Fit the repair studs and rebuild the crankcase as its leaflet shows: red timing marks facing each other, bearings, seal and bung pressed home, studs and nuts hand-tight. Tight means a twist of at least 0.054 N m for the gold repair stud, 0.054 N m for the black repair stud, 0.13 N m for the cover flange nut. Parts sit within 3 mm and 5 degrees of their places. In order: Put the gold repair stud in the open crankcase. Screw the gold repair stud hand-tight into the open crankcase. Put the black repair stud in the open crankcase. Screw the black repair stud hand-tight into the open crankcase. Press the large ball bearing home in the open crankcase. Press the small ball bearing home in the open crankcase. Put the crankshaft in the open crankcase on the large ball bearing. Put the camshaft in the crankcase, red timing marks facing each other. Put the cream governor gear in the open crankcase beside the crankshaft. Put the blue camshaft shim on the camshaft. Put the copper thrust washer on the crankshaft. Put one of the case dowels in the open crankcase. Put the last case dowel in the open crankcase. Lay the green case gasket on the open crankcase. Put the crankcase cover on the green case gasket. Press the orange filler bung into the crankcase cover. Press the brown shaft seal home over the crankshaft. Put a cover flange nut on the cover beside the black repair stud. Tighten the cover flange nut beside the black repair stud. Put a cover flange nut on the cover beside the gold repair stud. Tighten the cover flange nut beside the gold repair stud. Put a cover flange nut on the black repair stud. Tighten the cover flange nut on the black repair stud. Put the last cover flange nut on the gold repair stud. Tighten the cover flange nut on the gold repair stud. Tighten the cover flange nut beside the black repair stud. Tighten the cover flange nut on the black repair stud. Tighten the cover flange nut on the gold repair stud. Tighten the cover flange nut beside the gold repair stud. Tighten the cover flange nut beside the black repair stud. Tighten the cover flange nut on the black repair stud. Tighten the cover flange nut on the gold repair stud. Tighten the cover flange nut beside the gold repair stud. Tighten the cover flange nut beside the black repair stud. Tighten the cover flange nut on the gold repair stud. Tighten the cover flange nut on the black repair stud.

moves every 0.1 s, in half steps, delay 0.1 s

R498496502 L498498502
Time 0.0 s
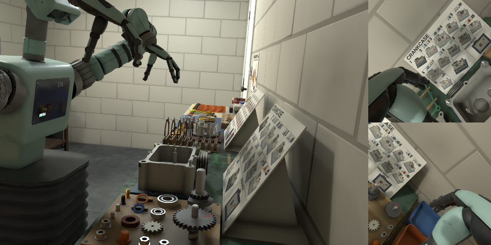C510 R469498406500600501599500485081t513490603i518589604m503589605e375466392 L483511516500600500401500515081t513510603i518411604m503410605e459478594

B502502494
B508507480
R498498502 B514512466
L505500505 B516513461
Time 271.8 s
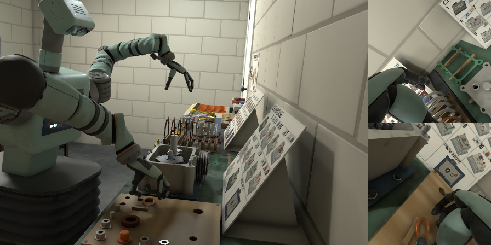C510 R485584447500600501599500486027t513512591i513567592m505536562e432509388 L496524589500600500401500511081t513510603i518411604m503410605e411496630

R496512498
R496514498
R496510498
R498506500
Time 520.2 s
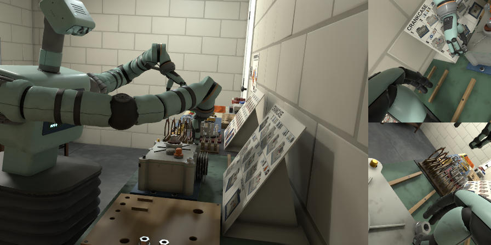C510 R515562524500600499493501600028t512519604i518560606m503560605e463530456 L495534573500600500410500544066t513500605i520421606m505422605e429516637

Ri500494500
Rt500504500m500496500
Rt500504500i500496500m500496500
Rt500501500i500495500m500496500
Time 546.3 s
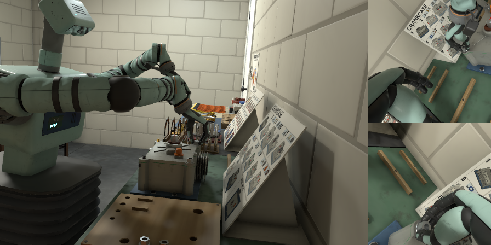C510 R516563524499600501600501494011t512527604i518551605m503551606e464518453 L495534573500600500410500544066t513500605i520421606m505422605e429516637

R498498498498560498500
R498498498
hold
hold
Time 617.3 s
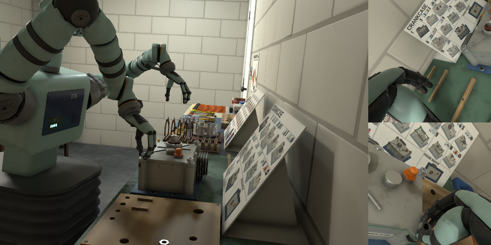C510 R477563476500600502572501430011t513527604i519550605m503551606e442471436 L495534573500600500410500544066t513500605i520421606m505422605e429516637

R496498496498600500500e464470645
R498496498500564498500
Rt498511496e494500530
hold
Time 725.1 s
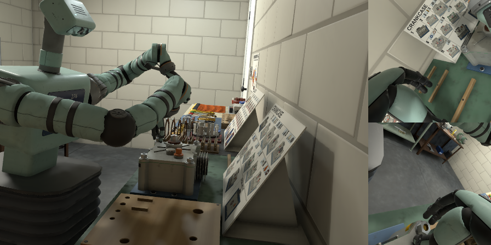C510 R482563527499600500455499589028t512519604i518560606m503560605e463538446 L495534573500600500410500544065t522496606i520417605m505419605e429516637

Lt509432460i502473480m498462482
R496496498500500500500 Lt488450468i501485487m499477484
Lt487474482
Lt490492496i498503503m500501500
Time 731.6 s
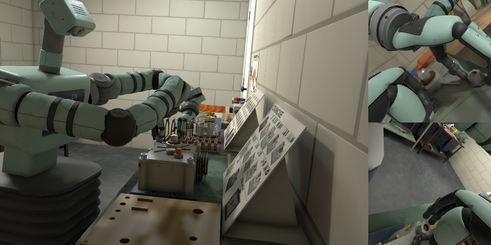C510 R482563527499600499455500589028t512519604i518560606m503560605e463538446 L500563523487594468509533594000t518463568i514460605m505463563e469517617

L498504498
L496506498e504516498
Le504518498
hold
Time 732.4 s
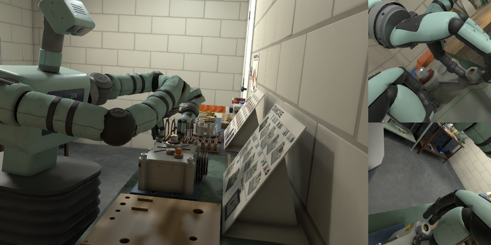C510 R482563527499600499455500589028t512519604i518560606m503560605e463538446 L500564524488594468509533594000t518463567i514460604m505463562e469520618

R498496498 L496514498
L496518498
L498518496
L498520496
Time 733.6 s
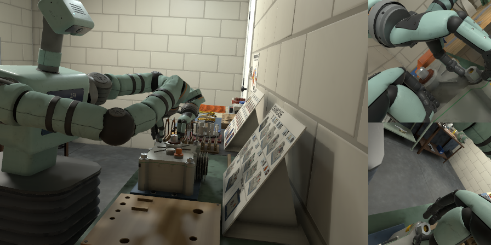C510 R482563527500600499455500589028t512519604i518560606m503560605e463538446 L500564524488594467509534594000t518463567i515460604m505463562e469521618

hold
hold
hold
L496498498
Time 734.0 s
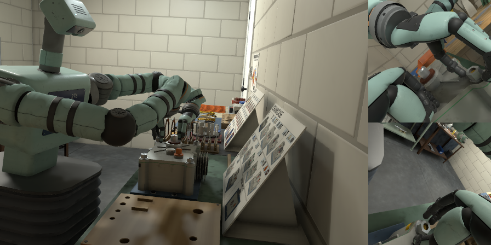C510 R482563527499600499455500589028t512519604i518560606m503560605e463538446 L501564524488594467509534594000t518463567i515460604m505463562e469520618

L498496498
L498494498
R498498498 L498486502
L496472506
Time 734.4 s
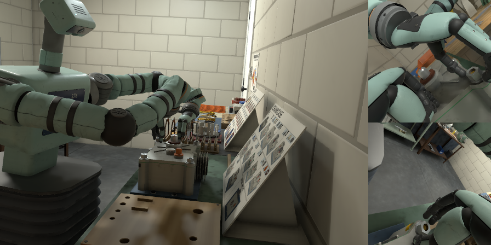C510 R482563527499600499455500589028t512519604i518560606m503560605e463538446 L501563524488594467509534594000t518463567i514460604m505463562e469520618

L495448516502496500500
L496430530504488502500
L491426549508474501500
L486434563512460503500
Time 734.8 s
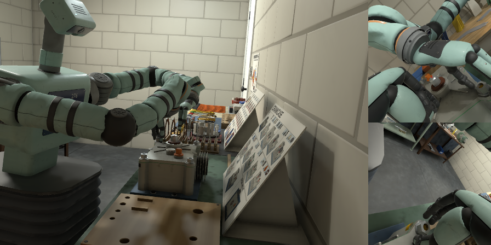C510 R482563527499600499455500589028t512519604i518560606m503560605e463538446 L501551529490594469502532595000t518463567i514460604m505463562e464514621

L485442567514452505500
L486450563514450505500
L486454561516450505500
L486458561516450505500
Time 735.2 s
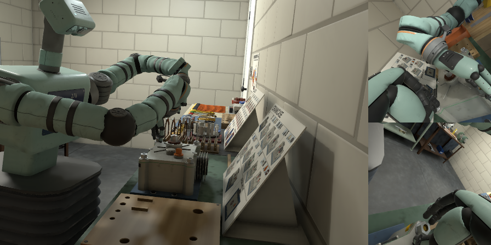C510 R482563527499600499455500589028t512519604i518560606m503560605e463538446 L498539545497597476466521592000t518463567i514460604m505463562e445502628

R498498498 L488458563516450505500
L488456565516448505500
L486456563516448505500e442480498
L486456559516450505500
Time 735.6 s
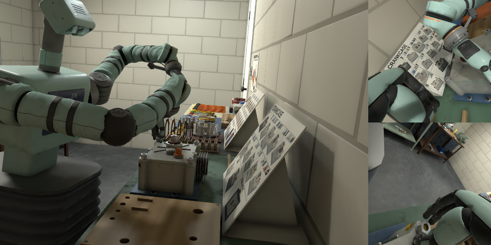C510 R482563527499600499455500589028t512519604i518560606m503560605e463538446 L496531560501599488432509573000t518463567i514460604m505463562e427494629

L488458553514456505500
L489464545512464503500
L492474531508474501500
L495482518506484502500
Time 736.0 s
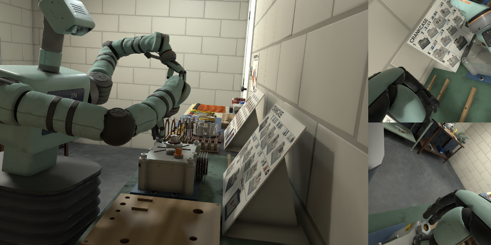C510 R482563527499600499455500589028t512519604i518560606m503560605e463538446 L494523571501600498413501549000t518463567i514460604m505463562e416490628

L497490508
hold
hold
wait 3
L496498496
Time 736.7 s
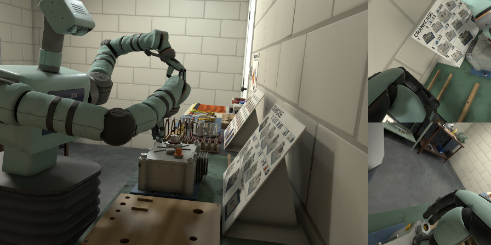C510 R482563527499600499455500589028t512519604i518560606m503560605e463538446 L494521573500600500411500545000t518463567i514460604m505463562e415489627

hold
hold
hold
Re504482496
Re507444485
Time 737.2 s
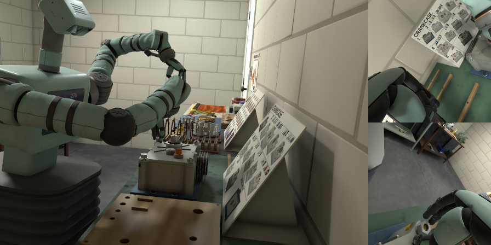C510 R482563527499600499455500589028t512519604i518560606m503560605e463538446 L494521573500600500411500545000t518463567i514460604m505463562e414489627

Re507418483
Re503412490
Re498412498
Re492414507
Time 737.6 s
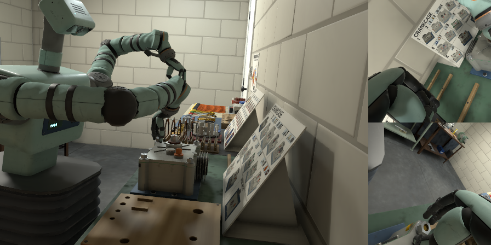C510 R482563527499600499455501589028t512519604i518560606m503560605e464522443 L494522573500600500411500545000t518463567i514460604m505463562e414489627

Re489420517
Re487432521
Re491460517
L498496498
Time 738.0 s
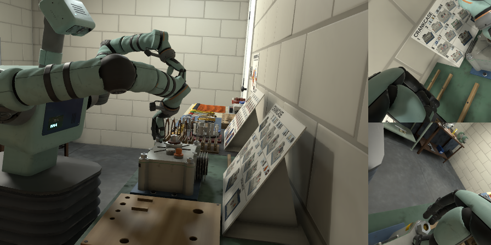C510 R482563527499600499455500589028t512519604i518560606m503560605e461504445 L494522573500600500411500545000t518463567i514460605m505463562e415489627

hold
hold
hold
R498484498
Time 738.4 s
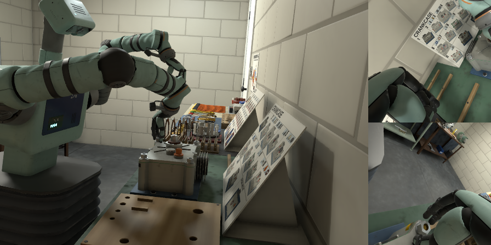C510 R482563527499600499455500589028t512519604i518560606m503560605e461502446 L494521573500600500411500545000t518463567i514460605m505463562e415489627

R500466496e502506494
R505446482500506500500e500508472
R513436461500516500500e499506456
R530452434500526500500e496514434
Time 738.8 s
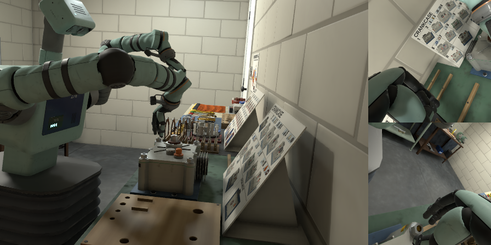C510 R483556526499600499457500590028t512519604i518560606m503560605e461502443 L494522573500600500411500545000t518463567i514460605m505463562e415489627

R542474413500534500500e493528420
R545488403500536500500e488538417
R545492401500538500500e481524421
R545496403500538500500e475504432
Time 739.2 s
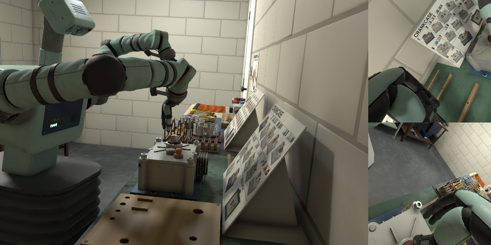C510 R492550508500600500479500598028t512519604i518560606m503560605e459507425 L494521573500600500411500545000t518463567i514460605m505463562e415489627

R545494403500538500500
R546494405498538500500
R546498407498538500500
R539512421500532500500
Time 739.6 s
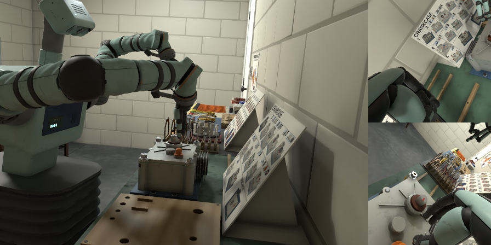C510 R502549486499600500509500600028t512519604i518560606m503560605e452508411 L494521573500600500411500545000t518463567i514460604m505463562e414489627

R526526442500524500500
R516534465498514498500
R505536484
R500532496500502500500
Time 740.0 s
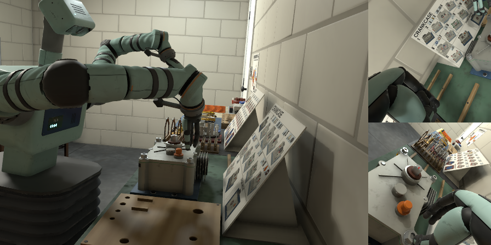C510 R509555473499600500528500596028t512519604i518560606m503560605e449510404 L494521573500600500411500545000t518463567i514460605m505463562e414489627

R498526500
R496522498
R496516498e502506502
R498506498e502500504
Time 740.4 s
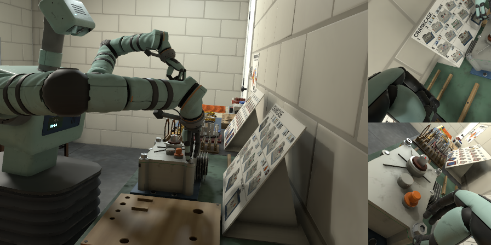C510 R509562472499600500529500596028t512519604i518560606m503560605e449514404 L494521573500600500411500545000t518463567i514460605m505463562e414489627

hold
hold
hold
Rt500506500i500494500m500495500
Rt500512500i500488500m500489500
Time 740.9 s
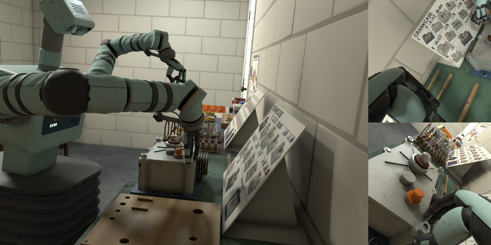C510 R510563472499600500529500596028t512519604i518560606m503560605e449514404 L494521573500600500411500545000t518463567i514460605m505463562e414488627

Rt500504499i500497499m500499500
Rt501508498i500495498m500498499
Rt500499500i500498500m500497500
Rt500502500i500497500m500498500
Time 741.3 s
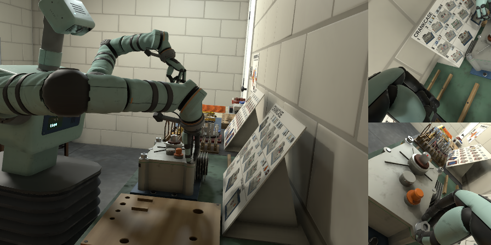C510 R510563472499600500529500596016t512525604i518553605m503555605e449514404 L494521573500600500411500545000t518463567i514460605m505463562e414488627

Rt501506499i499494499m500498500
Rt501512496i499492497m500498498
R496498498500506500500
R498498498500516500500t501511497i500492498m500497499
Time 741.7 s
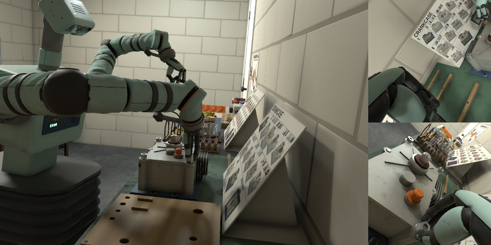C510 R509563472499600500529500596012t513527604i518551605m503552604e449514404 L494521573500600500411500545000t518463567i514460605m505463562e414488627

R498498500500524500500i500492498
R498498500500528498500t502511496i499491497m500496499
R498498498500528498500t502512496
R498498498500526500500t502513496
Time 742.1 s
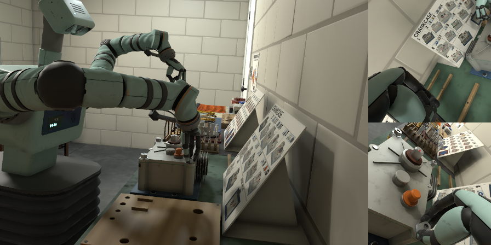C510 R509563473500600500546500589011t512527604i518550605m503552605e447511402 L494521573500600500411500545000t518463567i514460605m505463562e415488627

R498498498500526500500m501496499
R500498498500528500500
R500498498500528500500e496472506
R498498498500526500500
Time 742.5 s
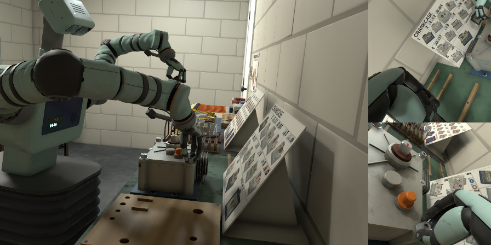C510 R509563473499600500564501577011t513527604i518551605m503552605e446506402 L494521573500600500411500545000t518463567i514460604m505463562e415488627

R498498498500526500500
R500498496500528500500
R500498496500528500500
R498498498500526500500
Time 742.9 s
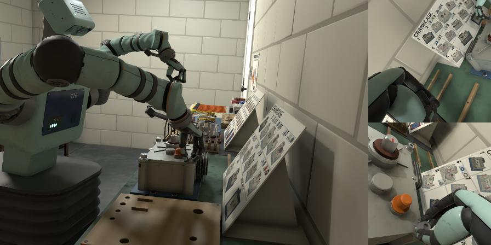C510 R509563473499600500579501562011t513528604i518551605m504552605e445500404 L494521573500600500411500545000t518463567i514460605m505463562e415489627

R498498498500526500500
R498498498500528500500e501474520
R498498498500528498500
R498498498500526500500
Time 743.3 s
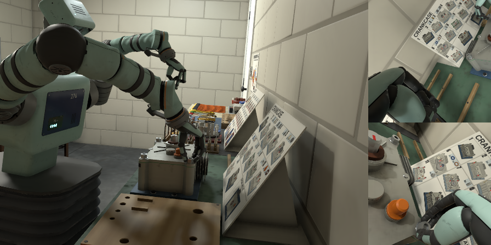C510 R510563473499600501590500544011t513528604i518551605m504552605e445494407 L494522573500600500411500545000t518463567i514460605m505463562e415489627

R498498498500526500500t500512496
R498498498500528500500
R498498498500528500500
R498500496500488500500t500509497
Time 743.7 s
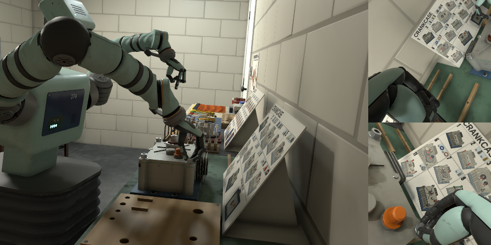C510 R509562473500600501597500525006t514531603i518548604m504551605e445490411 L494521573500600500411500545000t518463567i514460605m505463562e415489627

hold
R502508494500492500500
hold
R496510498i500496499
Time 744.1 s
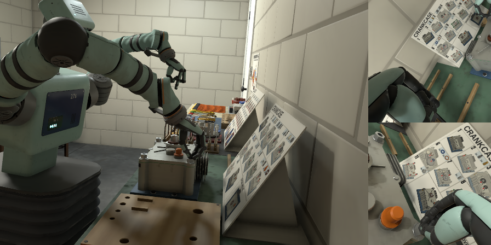C510 R510561473500600501595499532000t513538600i517546603m504548604e445491410 L494521573500600500411500545000t518463567i514460605m505463562e415489627

Rm500499500
hold
Ri500495499
Rm500498499
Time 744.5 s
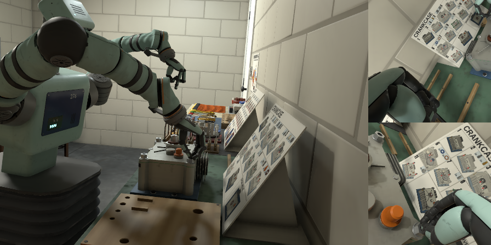C510 R510561473501600501595499532000t513539600i518546604m504548604e445491410 L494521573500600500411500545000t518463567i514460605m505463562e415489627

hold
Rt501502500
hold
hold
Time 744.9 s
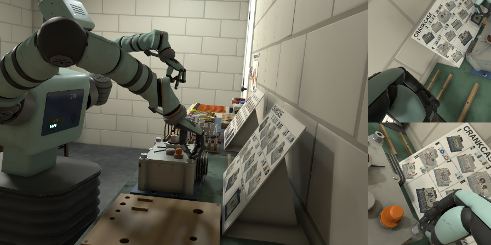C510 R510561473501600501595499532000t513539600i518545604m504548604e445491410 L494521573500600500411500545000t518463567i514460605m505463562e415489627

Rt501501501i499495498m500498500
hold
hold
Rt501502500i499494498m500497499
hold
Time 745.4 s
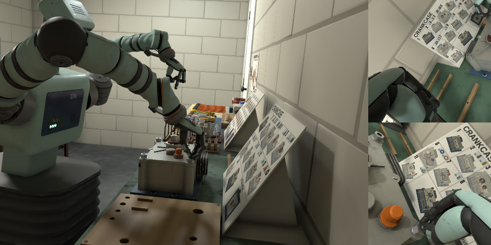C510 R510561472501600501595499532000t513540600i518545604m503547604e445491410 L494521573500600500411500545000t518463567i514460605m505463562e415489627

hold
Rt500490504i500503501m500502501
hold
hold
Rt501494502
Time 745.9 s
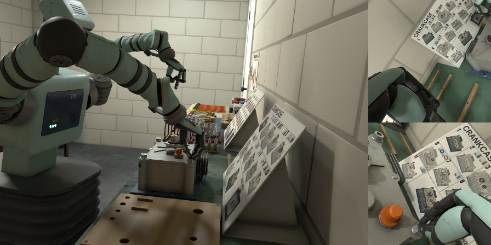C510 R510561472501600501595499532000t512536602i518547605m503548604e445491410 L494521573500600500411500545000t518463567i514460605m505463562e415489627

hold
hold
hold
Rt501493503
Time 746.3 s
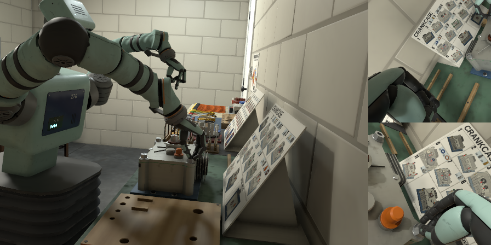C510 R510562473500600501595500532000t512536602i518549606m503549605e445491410 L494522573500600500411500545000t518463567i514460605m505463562e415489627

Rt501491503
Rt501490503
Rt502489503
hold
Rt501492503
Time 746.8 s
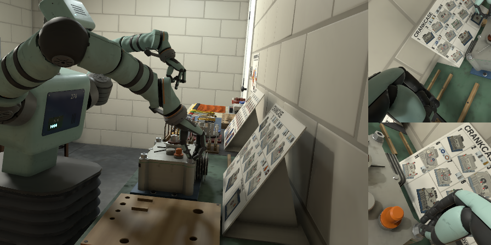C510 R510561473500600501595500532001t512536602i518549606m503549605e445491410 L494521573500600500411500545000t518463567i514460605m505463562e415489627

hold
Rt501493502
Rt501493502
hold
hold
hold
Rt501491503
Rt501490503
hold
Rt501492502
hold
Rt501493502
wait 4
Rt501492503
Rt501490503
Rt502489503
Rt501490503
Rt501492503
Rt501493502
Rt501494502
hold
hold
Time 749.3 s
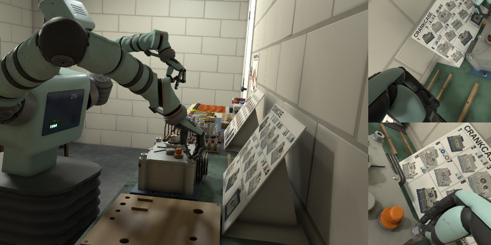C510 R510561473500600501595499532000t512536602i518549606m503549605e445491410 L494521573500600500411500545000t518463567i514460605m505463562e415489627

hold
Rt501492502
Rt501490503
Rt502489503
Rt501491503
Rt501492502
Rt501493502
hold
hold
Rt501494502
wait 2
Rt501493503
Rt501492503
Rt501491503
Rt501492503
hold
Rt501491503
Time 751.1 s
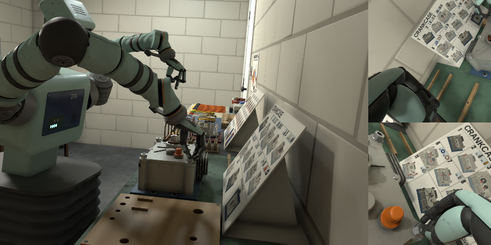C510 R510561473500600501595500532000t512536603i518550606m503549605e445491410 L494521573500600500411500545000t518463567i514460605m505463562e415489627

Rt501489503
R496504498t502483502i500505499m501505500
R496494498t501481502i500508499m501509500
R494492498500476500500t501483502i500508500
R494496498500442500500t500492500m500505500
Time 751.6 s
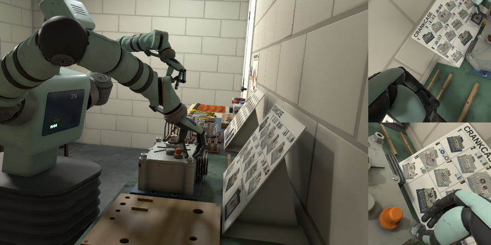C510 R510561473500600500594500534018t513524604i518554605m504555605e445490410 L494521573500600500411500545000t518463567i514460605m505463562e415489627

R496496498500422500500t500499500
R496500496500418500500t500501500
R496502498502416500500t500501500
R498502500502414502500
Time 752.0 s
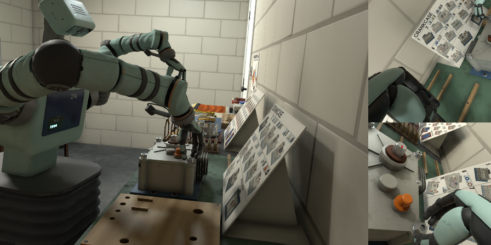C510 R509561472499600499560501580025t513520605i518558606m504558605e445501403 L494521573500600500411500545000t518463567i514460605m505463562e415489627

R498504500502416502500
R496504498502416500500
R496504498502438500500
R498504500500474500500
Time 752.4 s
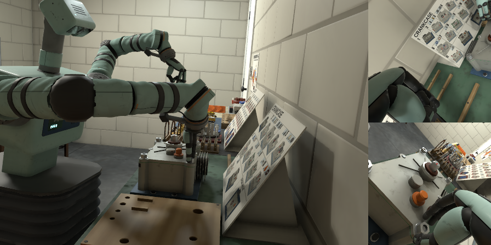C510 R509562472499600500502500600025t513521604i518558606m504558605e451517406 L494521573500600500411500545000t518463567i514460605m505463562e414489627

hold
R496498498
hold
hold
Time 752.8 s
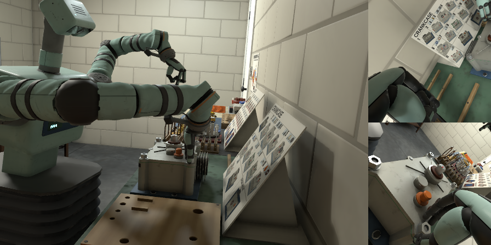C510 R509563472499600500496500600025t513521604i518558606m504558605e453518408 L494521573500600500411500545000t518463567i514460605m505463562e414489627

Ri500499500
R498496498500502500500t500505500i500494500m500495500
R498496498500512500500
R498498500500550500500i500494500
R498498500500590500500t500504500i500495500m500495500
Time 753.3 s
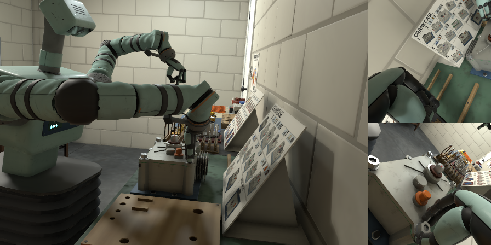C510 R509563472499600499500501600018t513524604i518554606m504555605e452518408 L494521573500600500411500545000t518463567i514460605m505463562e414489627

R496496498500606498500t500504500
R496496500500608498500t500505500
R496498500502604498500t501514495i499489496m500495498
R498498498502602500500t503527488i498482491m500490495
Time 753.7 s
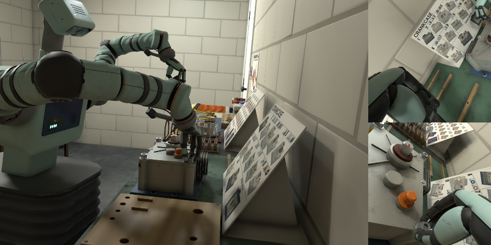C510 R509563473499600499568501573012t513527605i518550606m503552606e446504403 L494521573500600500411500545000t518463567i514460605m505463562e414489627

R500500498502604500500i498482491m501489495
R502504494498608498500t502518492i500487494m501490496e518440583
R501514492498608500500t503511495
R501510492498606500500t500483508i501512506m500505504
